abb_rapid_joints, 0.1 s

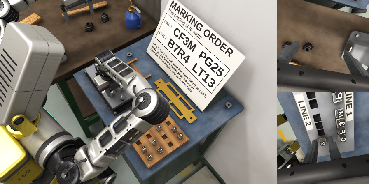R joints 121 17 -111 106 -63 73 3, 370 -23 44, 0 0 -100, 97 -24 0, 25. L joints 122 43 -109 66 -70 102 -82, 518 323 164, 0 0 -100, -97 23 0, 110. Torso joints 355. Base. Camera 52 -487 912, 38 37 -85, 67 -74 -2
T_ROB_R: MoveAbsJ [121.0,17.0,-111.3,106.2,-63.3,72.6,3.0], vmax, fine, tool0;
T_ROB_R: g_MoveTo 24.7;
T_ROB_L: MoveAbsJ [121.5,42.5,-108.6,65.9,-70.4,102.3,-81.8], vmax, fine, tool0;
T_ROB_L: g_MoveTo 110.0;
Set_torso [354.6];
Set_base [0.0,0.0,0.0];

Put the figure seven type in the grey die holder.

T_ROB_R: MoveAbsJ [121.4,17.1,-111.0,106.0,-62.8,73.1,2.8], vmax, fine, tool0;
Set_base [-0.2,-0.1,0.0];
